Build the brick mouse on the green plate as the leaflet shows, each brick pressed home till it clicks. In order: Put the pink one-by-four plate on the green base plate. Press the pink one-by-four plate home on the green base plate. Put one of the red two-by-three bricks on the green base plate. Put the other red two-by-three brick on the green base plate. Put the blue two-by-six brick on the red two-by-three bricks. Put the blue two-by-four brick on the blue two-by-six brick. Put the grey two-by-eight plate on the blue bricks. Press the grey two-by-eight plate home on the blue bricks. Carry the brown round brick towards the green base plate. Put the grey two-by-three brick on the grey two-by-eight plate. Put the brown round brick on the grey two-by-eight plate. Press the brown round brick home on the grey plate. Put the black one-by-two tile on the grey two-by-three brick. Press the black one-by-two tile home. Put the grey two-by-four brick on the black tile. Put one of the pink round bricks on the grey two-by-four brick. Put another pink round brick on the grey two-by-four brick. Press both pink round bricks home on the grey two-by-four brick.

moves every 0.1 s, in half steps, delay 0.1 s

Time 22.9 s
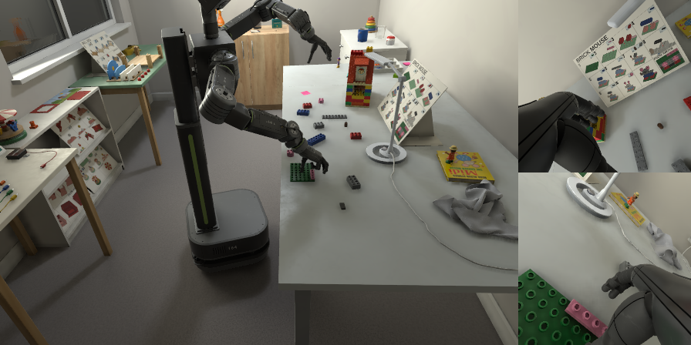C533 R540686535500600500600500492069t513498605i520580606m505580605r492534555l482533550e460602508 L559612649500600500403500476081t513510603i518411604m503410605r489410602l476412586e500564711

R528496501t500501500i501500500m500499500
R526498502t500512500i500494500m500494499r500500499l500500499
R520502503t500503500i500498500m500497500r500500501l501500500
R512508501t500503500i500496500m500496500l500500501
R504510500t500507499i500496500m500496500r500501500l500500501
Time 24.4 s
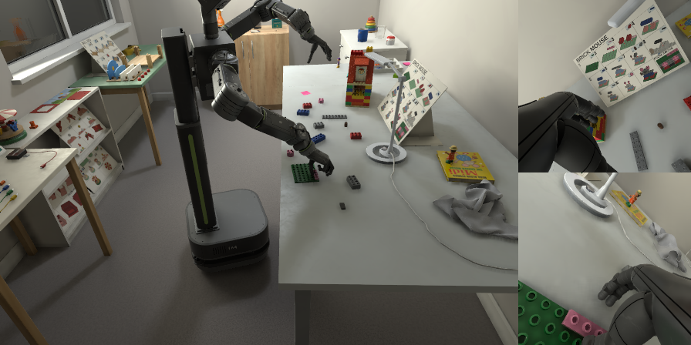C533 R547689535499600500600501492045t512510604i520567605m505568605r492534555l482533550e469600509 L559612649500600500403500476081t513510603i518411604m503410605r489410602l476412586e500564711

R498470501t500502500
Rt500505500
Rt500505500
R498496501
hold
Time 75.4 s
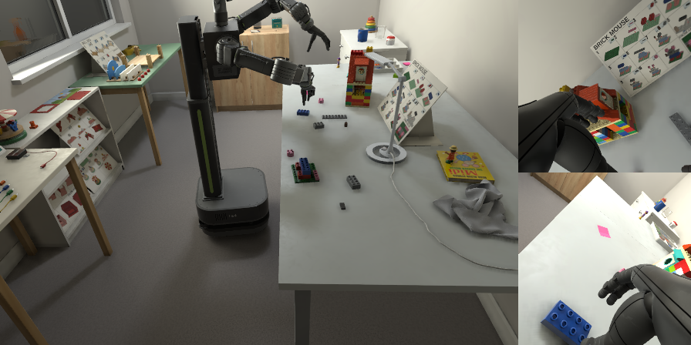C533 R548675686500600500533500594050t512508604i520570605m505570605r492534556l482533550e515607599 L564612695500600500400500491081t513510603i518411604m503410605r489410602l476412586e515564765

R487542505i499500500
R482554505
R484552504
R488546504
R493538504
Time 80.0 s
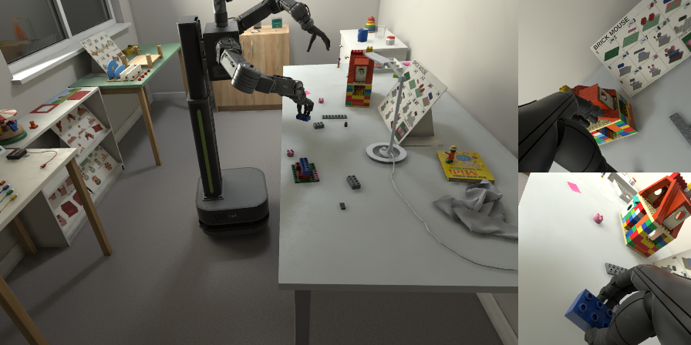C533 R541676638501600501568499573027t513519604i520558605m505558605r491536547l482535543e479603574 L564612695500600500400500491081t513510603i518411604m503410605r489410602l476412586e515564765

R484490347498538501500
R484490347500538500500e404488491 Le501500497
R484492349500536500500
R484494352500536500500
R483494350498536501500
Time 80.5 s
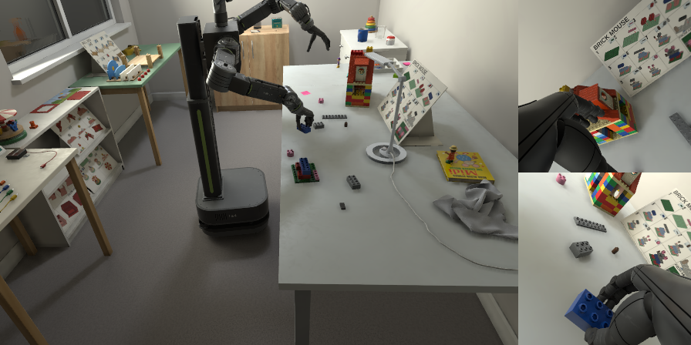C533 R538674605501600501586499552027t513519604i520558605m505558605r491536547l482535543e456599570 L564612695500600500400500491081t513510603i518411604m503410605r489410602l476412586e515564765

R484492349497536499500
R486492348497536499500e466504505
R486492348497538499500e477508503
R486492348498538501500e488510502
R486492355497536499500
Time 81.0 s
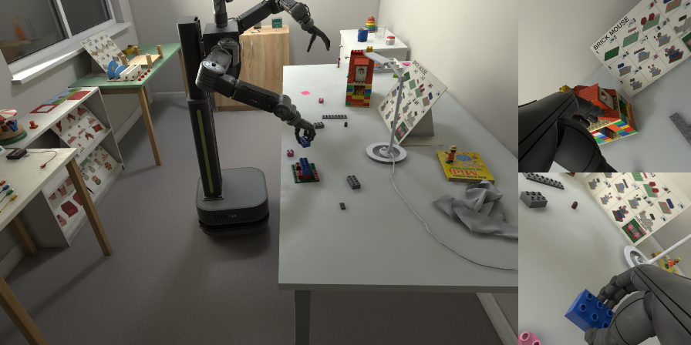C533 R535673571501600501597499526027t513519604i520558605m505558605r491536547l482535543e446599571 L564612695500600500400500491081t513510603i518411604m503410605r489410602l476412586e515565765

R486492369497532499500
R488498390497528499500
R493510415498520501500
R496516446498514501500
R499514473
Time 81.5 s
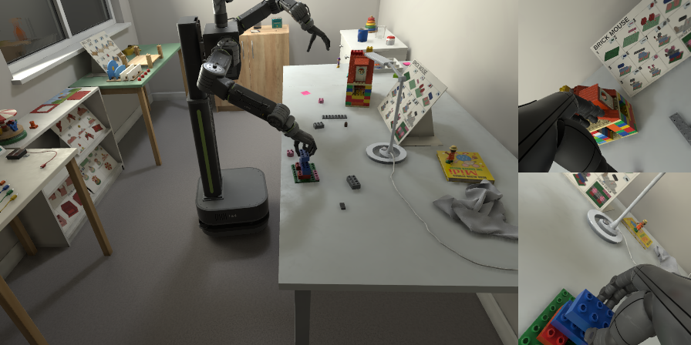C533 R533673545501600501600499505027t513519604i520558605m505558605r491536547l482535543e447600571 L564611695500600500400500491081t513510603i518411604m503410605r489410602l476412586e515565766

R500508491
hold
hold
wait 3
R498496505
hold
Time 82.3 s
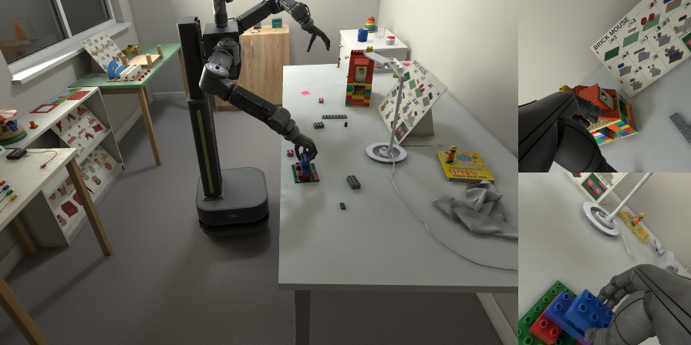C533 R533675543501600500600499503027t513519604i520558605m505558605r491536547l482535543e449601571 L564612695500600500400500491081t513510603i518411604m503410605r489410602l476412586e515565766

hold
hold
R500502500
R500504500502498499500
R501506502
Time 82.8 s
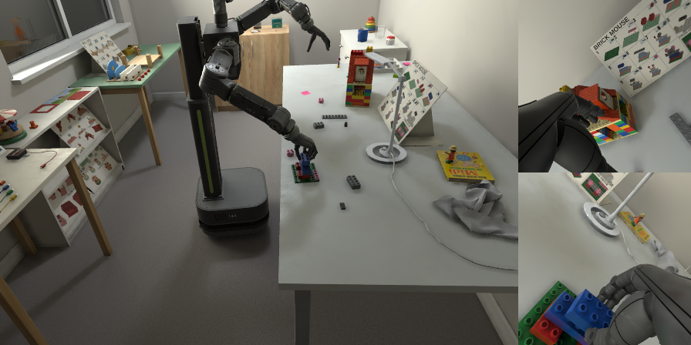C533 R533675543501600500600499503027t513519604i520558605m505558605r491536547l482535543e449601571 L564612695500600500400500491081t513510603i518411604m503410605r489410602l476412586e515565766

R501508502
R499508503
R498506501
hold
R497500504
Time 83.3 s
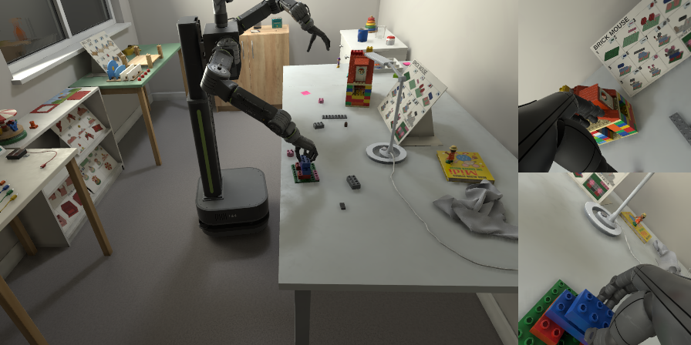C533 R533677543501600501600499503027t513519604i520558605m505558605r491536547l482535543e450602570 L564612695500600500400500491081t513510603i518411604m503410605r489410602l476412586e515565766

hold
hold
R498498501
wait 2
R499504503t502520495i498490498m500491497
R499510503t503530489i498484495m499486494r500500501
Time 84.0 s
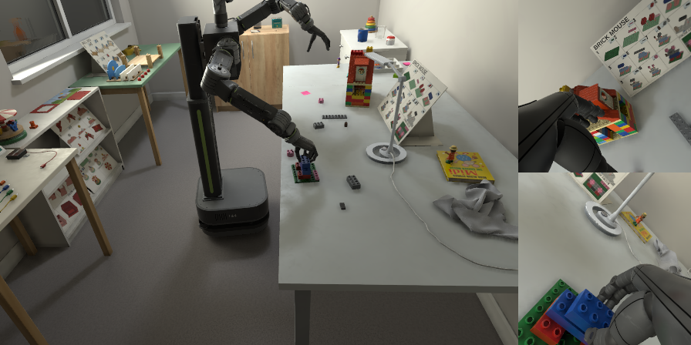C533 R533678543501600501600499503027t513519604i520558605m505558605r491536547l482535543e450602570 L564612695500600500400500491081t513510603i518411604m503410605r489410602l476412586e515565766

R498514501t504535486i497482494m499483493
R498516501t505535485
R498520501r500500499
R498524501501500502500
R498524501t504534486
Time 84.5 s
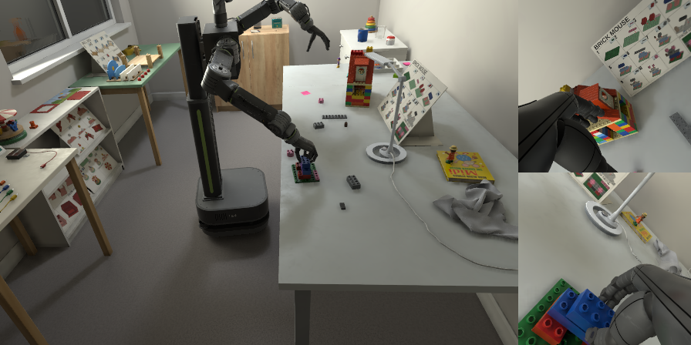C533 R533678543501600500600499503025t512519604i519557605m505557604r491536548l482535543e452602570 L564611696500600500400500491081t513510603i518411604m503410605r489410602l476412586e515565765

hold
R498510501t504532488i499484495m500485495r500501500
R498500501
R498498501t504531488i499485495m499486495
Rt503530489
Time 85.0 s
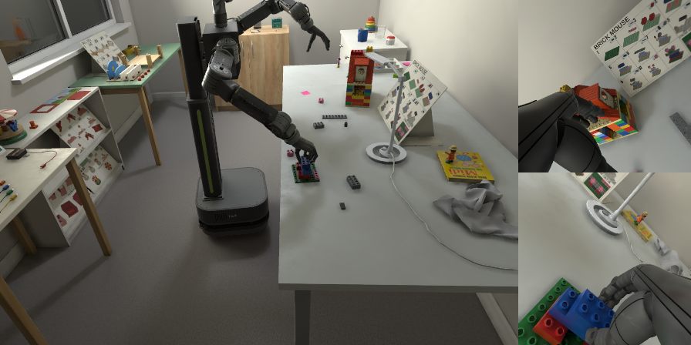C533 R534679543501600501600499503026t513519604i519557605m506557605r491536547l482535543e452602570 L564612695500600500400500491081t513510603i518411604m503410605r489410602l476412586e515565765

R496500502t503529490i499486496m499487495
Rt503528490m500488495
Rt503528491i499487496
Rt502521494i499490497m500491497
R497500504t500507499i499496499m500497499
R497498504t500499500i500501500m499500500
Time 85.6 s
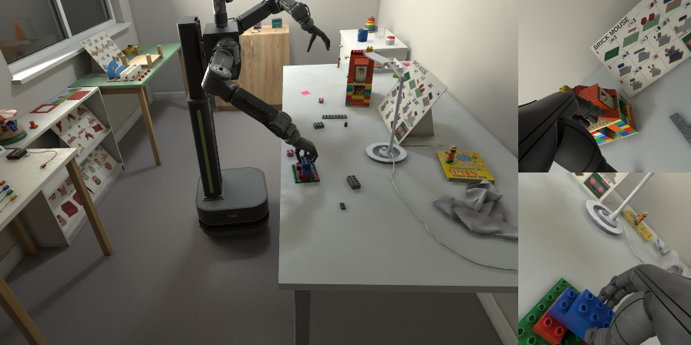C533 R534679543501600501600499503026t513519604i520557605m505558605r491536547l482535543e451602570 L564612695500600500400500491081t513510603i518411604m503410605r489410602l476412586e515565765

R497496504t500499500i500501500m500501500
R496492502t500499500i500502500m500502500
R498482501t500498500i500502500m500502500
R501470506t500495500i500505500m500505500r500499501l500500501
R508460523500494500500t500491500i500510500m500510500r500500503l501498502
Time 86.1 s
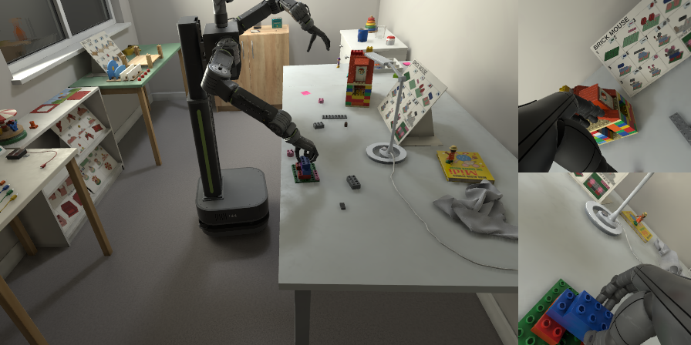C533 R534677543501600501600499503033t512515605i520560605m505561605r491536547l482535543e451602570 L564612695500600500400500491081t513510603i518411604m503410605r489410602l476412586e515565766

R517456543500486500500t500493500i500508500m500508500r500499504l500498504
R531466579500474500500t500497500l500499503
R544482606500466500500r500498504
R553494628500460500500l500500501
R558498637500456500500r500499503l500500501
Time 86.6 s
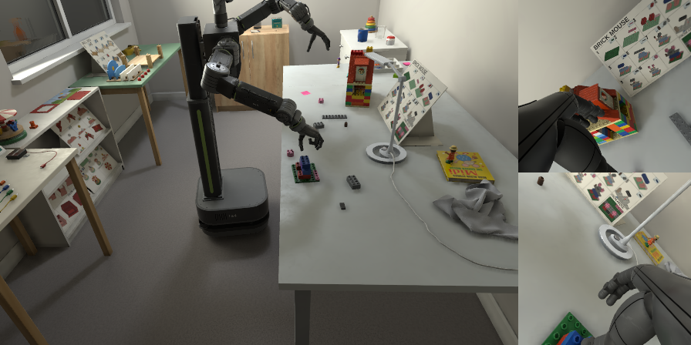C533 R540671557500600501598500519048t512509605i520569605m505569605r492534553l482533547e450600570 L564611695500600500400500491081t513510603i518411604m503410605r489410602l476412586e515565766

R559502639500456500500l500500501
R559504639500456500500l500500501
R559508639502456499500r500500501l500500501
R557510640502454499500l501500502
R558510637502454499500e599502519
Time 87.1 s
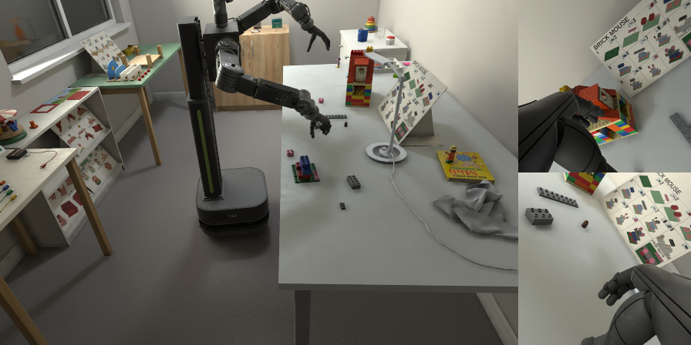C533 R553672588500600500586500551048t512509605i520569605m505569605r492534555l482533548e464600571 L564612695500600500400500491081t513510603i518411604m503410605r489410602l476412586e515565765

R558510637500456500500e606500524
R558510637499456498500e609500534
R555510636499456498500e609506541
R556508638500456500500e610508552
R555508639502456499500e611514563
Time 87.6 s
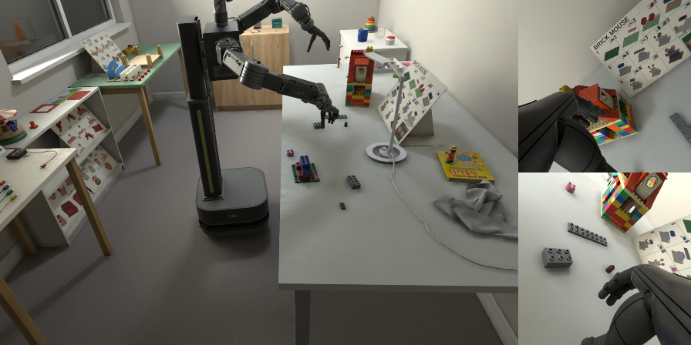C533 R568675621499600500561500579048t512509605i520569605m505569605r492534556l482533550e492601579 L564612695500600500400500491081t513510603i518411604m503410605r489410602l476412586e515564765

R557508640502456499500e611518574
R557510640501456497500e608524587
R557512640499456498500e603528599
R556512638499456498500e596532610
R552512629499460498500e585536615
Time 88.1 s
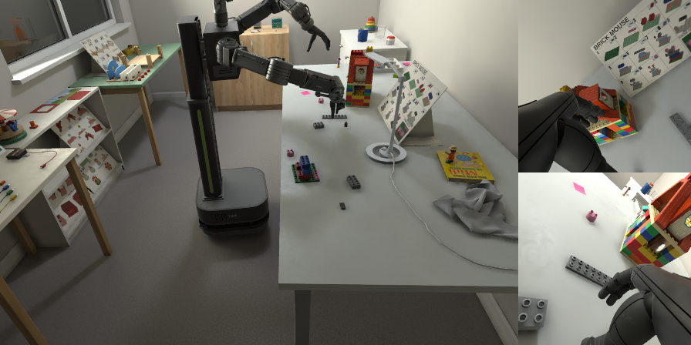C533 R580678648499600500533500594048t512509605i520569605m505569605r492534556l482533550e511605593 L564612695500600500400500491081t513510603i518411604m503410605r489410602l476412586e515564765

R549508617501464497500e573534618
R538506595502470499500
R528504573501478497500
R517502543499486498500
hold
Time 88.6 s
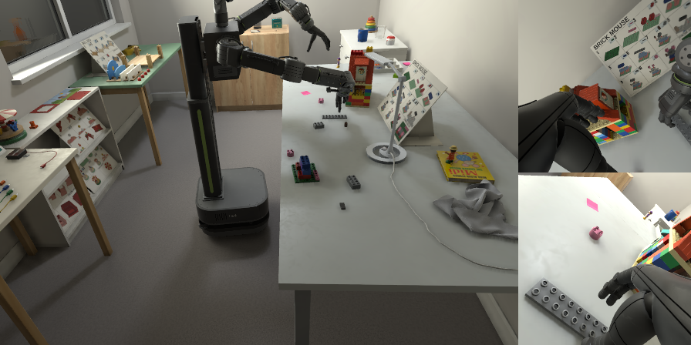C533 R590680670500600500510500600048t512509605i520569605m505569605r492534556l482533550e526611617 L564612695500600500400500491081t513510603i518411604m503410605r489410602l476412586e515564765

R499498507
hold
hold
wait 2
R497498499
R495500498
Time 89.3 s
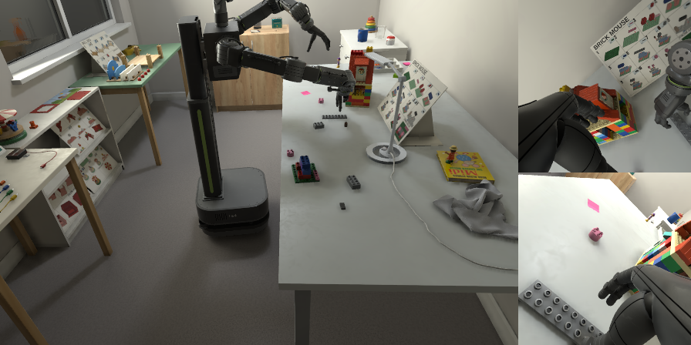C533 R590680672500600500508500600048t512509605i520569605m505569605r492534556l482533550e527612620 L564612695500600500400500491081t513510603i518411604m503410605r489410602l476412586e515564765

hold
hold
R498498501
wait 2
Ri500501500
Rt500496501i498506501m500491498
Rt500489500i496513500m499475484
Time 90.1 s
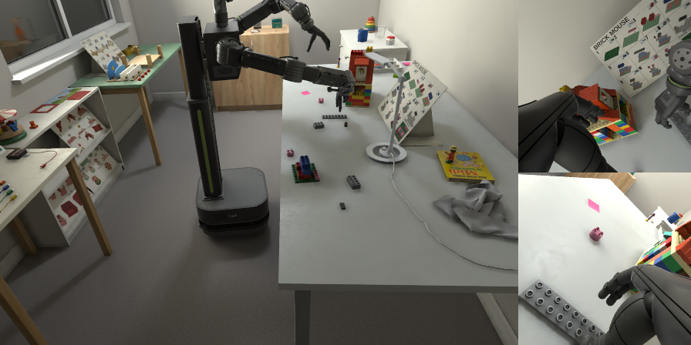C533 R590680672500600500508500600048t512509605i520569605m505569605r492534556l482533550e527612620 L564612695500600500400500491081t513510603i518411604m503410605r489410602l476412586e515564765

Rt501484499i495516499m500470468
Rt501485498i495513498m501479465
Rm501492475
hold
hold
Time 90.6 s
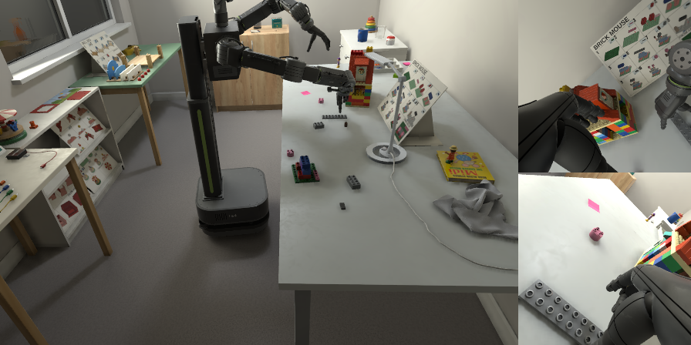C533 R590680672500600500508500600060t513490603i514588604m505537567r492534556l482533550e527612620 L564612695500600500400500491081t513510603i518411604m503410605r489410602l476412586e515564765

hold
R489510501t500505501i500494501m500500499
R481522503t500509500i500489495
R476532502t500512495i500488491
R476534502t500513489i500491488
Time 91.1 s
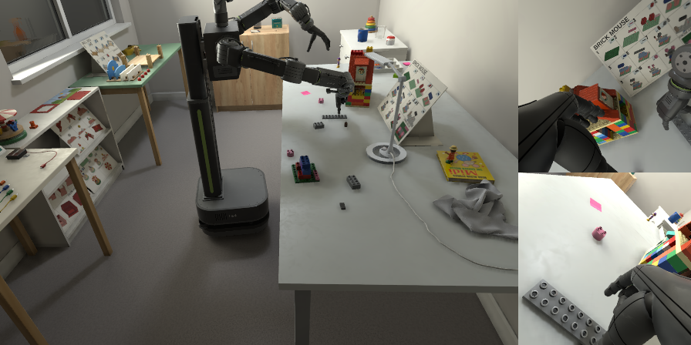C533 R588683672500600500508500600048t513496604i513577605m505536562r492534556l482533550e526613619 L564612695500600500400500491081t513510603i518411604m503410605r489410602l476412586e515564765

R480536502t500512488i500493490
R484534504t500504493i500497494
R488532504t500504496i500497497
R492530502t500501500i500499500
R495526503t500508498i501492498m500500498r500500498l500500499
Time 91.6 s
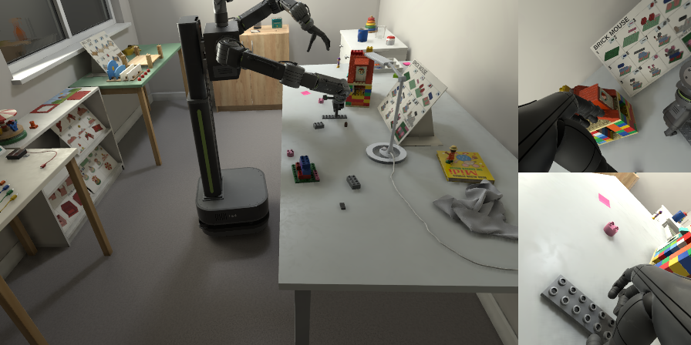C533 R585691672500600500508500600030t513510592i513568591m505536562r492534556l482533550e525617618 L564612695500600500400500491081t513510603i518411604m503410605r489410602l476412586e515564765

R496522502t499500500i500499500m500501500r500500499l500500501e500512513
R498516501t500507498i501495499m500500499r500500499l500500499e502506512
R498510501t500498500i499504501m500500501r500500501l500500501e503506510
Re499504507
Rt500496500
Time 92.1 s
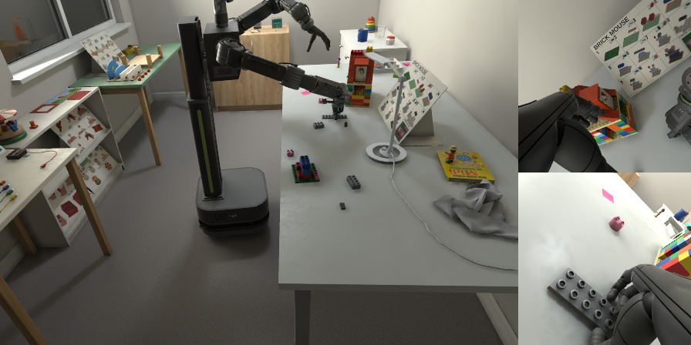C533 R585695672500600500508500600023t513515590i514564591m505537562r492534555l482533550e525620620 L564612695500600500400500491081t513510603i518411604m503410605r489410602l476412586e515564765

Rt499497500
Rt500497500i500502501
Ri500502501
Rt500501500i500498501
Rt500504500i500495500
Rt501505500
Rt501504500i501495500
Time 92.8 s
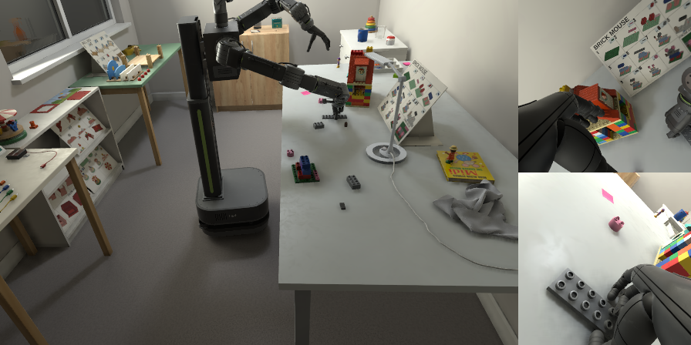C533 R585695672500600500508500600024t513514590i513564591m505537562r492534555l482533550e525620620 L564612695500600500400500491081t513510603i518411604m503410605r489410602l476412586e515564765

Ri501496501
Ri500496501
Rt500502500i500496501
Ri500500501
Ri500498499l500500499
Rt501504499i501496499m500500497r500500498l500500498
Ri501495499
Rt500505499i501494499r500500497l501500498
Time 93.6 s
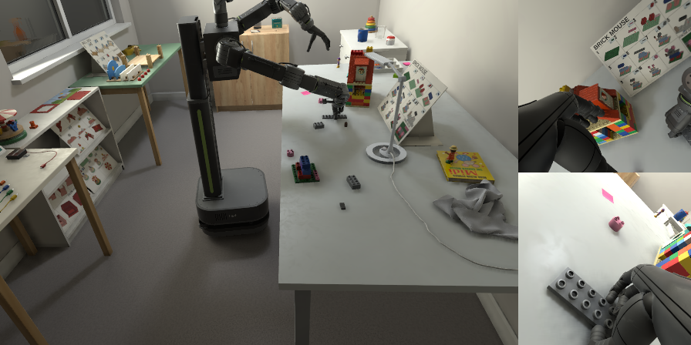C533 R585695672500600500508500600017t514518590i514559591m505537561r492534555l482533549e525620620 L564612695500600500400500491081t513510603i518411604m503410605r489410602l476412586e515564765

Rm500500497l501500498
R496496500r500500498
R496492500m500500497r500500498l500500498
R496484502
R498476501m500500498r500500498l500500498
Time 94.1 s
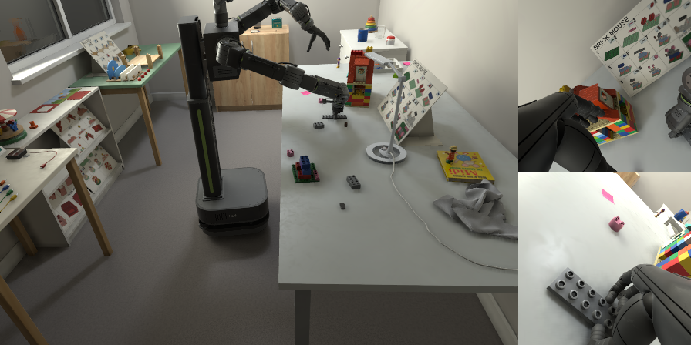C533 R585695672500600500508500600016t514519591i514558592m505537557r492534551l483533546e525619620 L564612695500600500400500491081t513510603i518411604m503410605r489410602l476412586e515564765

R498470501
R497466499m500500498r500500498l500501498
R498460501
R496458502
R496470502m500501499r500501499l500501499
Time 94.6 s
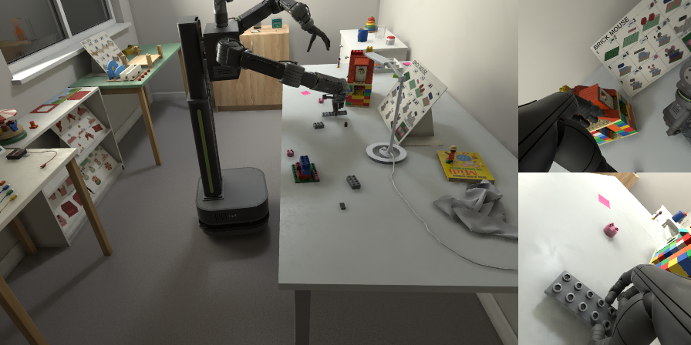C533 R585688672500600500508500600016t514519591i514558592m505537554r492533549l482534544e525616617 L564612695500600500400500491081t513510603i518411604m503410605r489410602l476412586e515564765

hold
hold
hold
R487482480500508500500r500501499
R478468455500516500500e478468446
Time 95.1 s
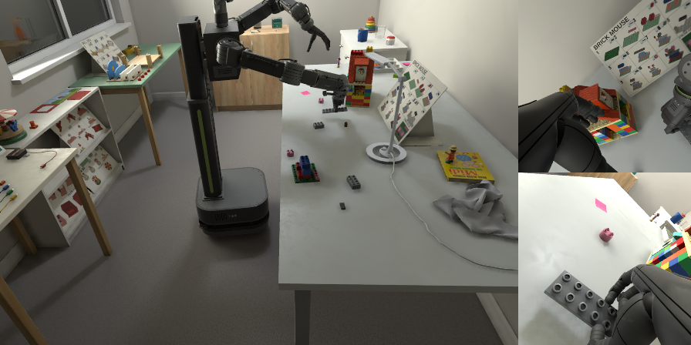C533 R585685672500600500508500600017t514519591i514558592m505538553r492534548l482535543e525614616 L564612695500600500400500491081t513510603i518411604m503410605r489410602l476412586e515564765

R464468417498528501500e459458415
R455476392497536504500e444462405
R448484374498540505500e427468399
R446486366498544505500e418472403
R444484362498544505500e408474409
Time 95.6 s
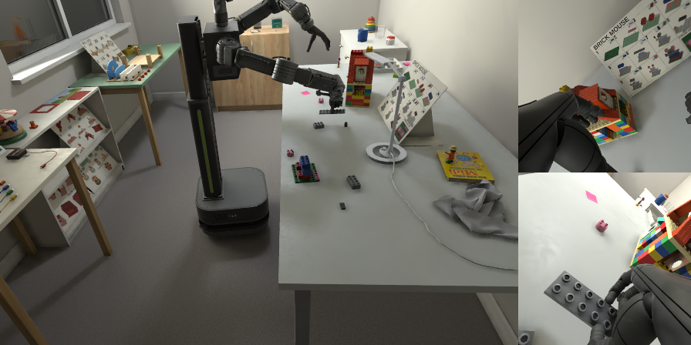C533 R578680654499600499529502596017t514519591i514558592m505538553r492535547l482535543e515606598 L564612695500600500400500491081t513510603i518411604m503410605r489410602l476412586e515564765

R444482362498544505500e403476418
R442482363498544505500e400482429
R441484366498544505500e399486439
R440484364498546505500
R442486363498546505500
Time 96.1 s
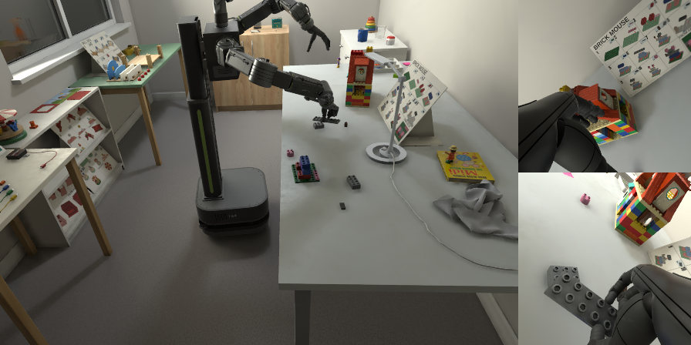C533 R564676620495600499562504579017t514519591i514558592m505538553r492535547l482535543e488600577 L564611695500600500400500491081t513510603i518411604m503410605r489410602l476412586e515564765

R444486362498544505500
R444484362498544505500
R444484362498544505500
R442486363498546505500e418506487
R443486365500546504500
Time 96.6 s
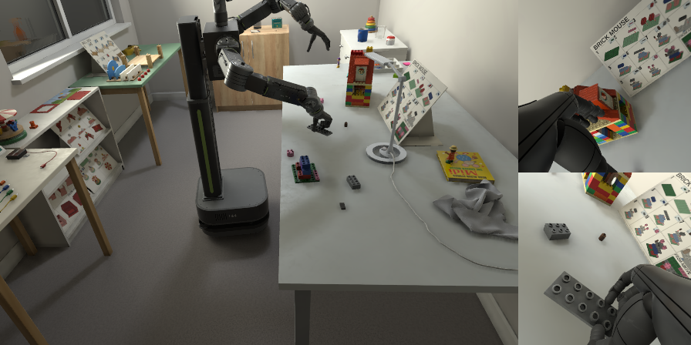C533 R553673592492600501583506556017t514519591i514558592m505538553r492535547l482535543e470600571 L564612695500600500400500491081t513510603i518411604m503410605r489410602l476412586e515564766

R445490364501544506500
R444492362500544504500
R445496364500544504500
R447498372500542504500e473506501 Le502502499
R453502387500538504500
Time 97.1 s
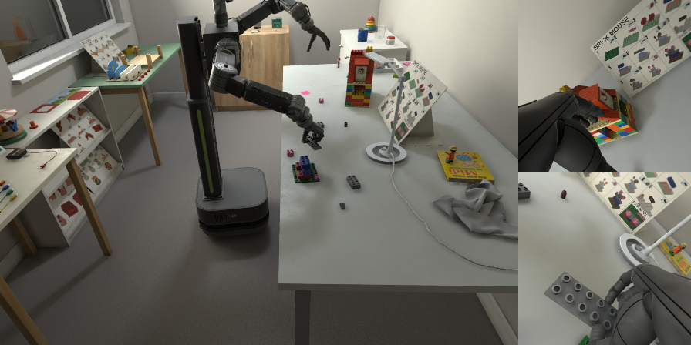C533 R541672562489599506597509524017t514519591i514558592m505538553r492535547l482535543e457600570 L564612695500600500400500491081t513510603i518411604m503410605r489410602l476412586e515564766

R464510413499528503500
R476518438499520503500
R485518465498512501500
R492512486
R497506499
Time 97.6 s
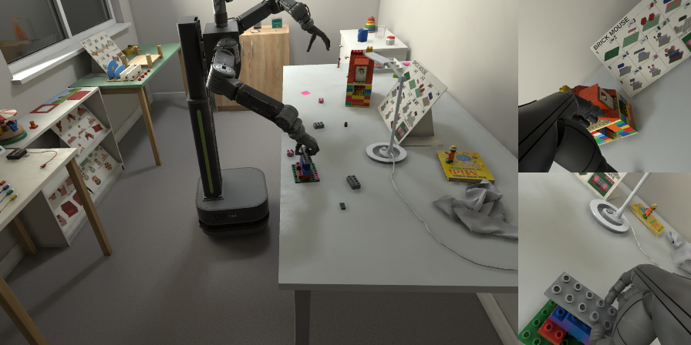C533 R533675543488599509599512503017t514519591i514558592m505538553r492535547l482535543e456601570 L564612695500600500400500491081t513510603i518411604m503410605r489410602l476412586e515565766

R499500503
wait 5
R499496503
hold
hold
hold
R497502504503500501500
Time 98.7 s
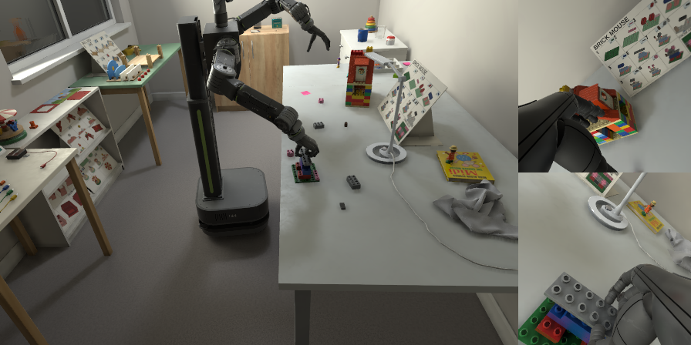C533 R534675542488599508599512503017t514519591i514558592m505538553r492535547l482535543e456601570 L564612695500600500400500491081t513510603i518411604m503410605r489410602l476412586e515565766

R497504504506500503500
R497506504
R497506504505500502500
R497506504
R499504503
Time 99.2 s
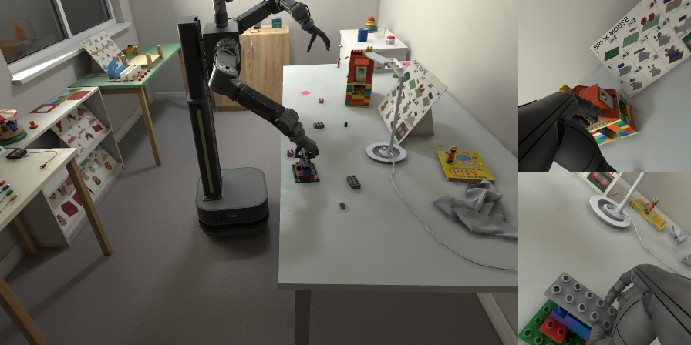C533 R534677543487598512599513503017t514519591i514558592m505538553r492535547l482535543e458602570 L564612695500600500400500491081t513510603i518411604m503410605r489410602l476412586e515565766

R498502501
hold
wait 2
R496498502
R496496500498500501500
R496498500
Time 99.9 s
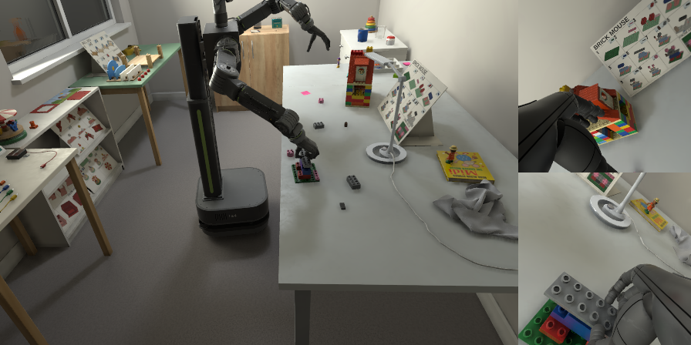C533 R534677543487598512599513503017t514519591i514558591m505538553r492535547l482535543e459602570 L564612695500600500400500491081t513510603i518411604m503410605r489410602l476412586e515565766

R496500502
hold
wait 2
R497502504
R497506504
R497508504
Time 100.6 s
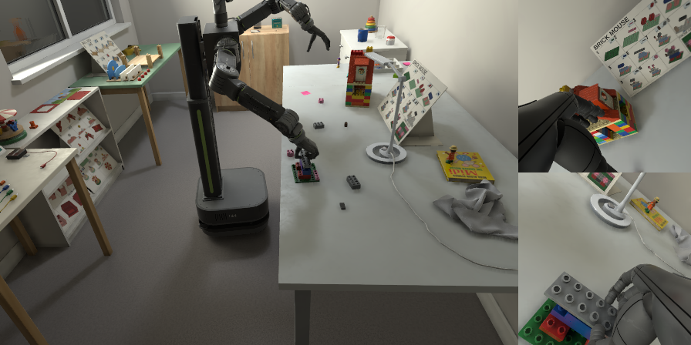C533 R533677543486598512599513503017t514519591i514558591m505538553r492535547l482535543e458602570 L564612695500600500400500491081t513510603i518411604m503410605r489410602l476412586e515565766

R497510504
hold
R498508501
R498506501
R498502501
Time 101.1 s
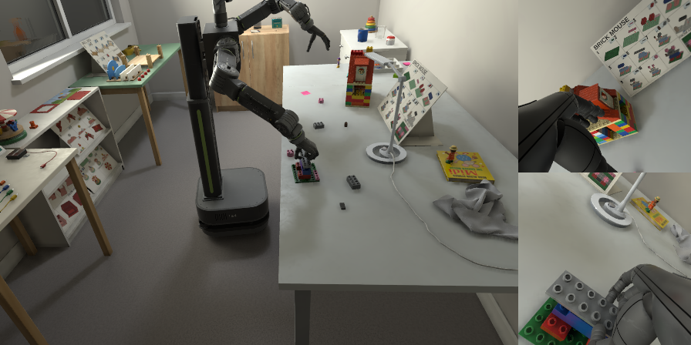C533 R533678543486598512599513503016t513519590i515558591m505538553r492535547l482535543e459602570 L564611695500600500400500491081t513510603i518411604m503410605r489410602l476412586e515565765

hold
Rt501505499r499501500
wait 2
Rt500502499i500498500
R499502503t500500499i500499500r501500500
Rt500499500i500501500
R499500503t500498500i500502500
Rt500497500i500502500
Rt500496500i500503500
